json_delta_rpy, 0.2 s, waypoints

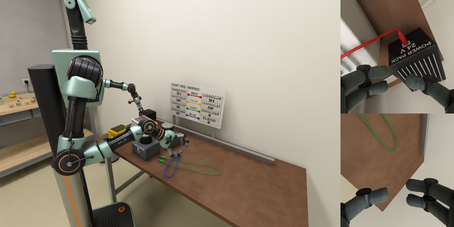R 471 -310 235, 78 -14 -61, 62 24 75, 23, tips 0 -20 129, 12 19 131, -12 20 131. L 441 518 155, 36 7 -93, 12 98 13, 22, tips 0 20 130, 12 -19 131, -12 -19 131. Base. Camera 125 -930 717, 36 85 -38, 92 -38 2

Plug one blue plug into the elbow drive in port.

{"right": {"position": {"x": 0.0, "y": -0.1, "z": 0.0}, "rotation": {"roll": 0.6, "pitch": 0.1, "yaw": 0.0}, "thumb": {"thumb_x": 0.0, "thumb_y": -0.1, "thumb_z": 0.0}, "index": {"index_x": 0.0, "index_y": -0.1, "index_z": 0.1}, "middle": {"middle_x": 0.0, "middle_y": 0.4, "middle_z": 0.2}}, "left": {"position": {"x": 10.6, "y": -18.7, "z": 44.6}, "rotation": {"roll": 23.6, "pitch": -7.5, "yaw": -16.1}, "thumb": {"thumb_x": 0.0, "thumb_y": 0.8, "thumb_z": -0.5}, "index": {"index_x": 0.0, "index_y": -0.1, "index_z": 0.1}, "middle": {"middle_x": 0.0, "middle_y": -0.4, "middle_z": 0.6}}, "base": {"forward": 0.2, "left": -0.3, "turn_left": 0.0}}
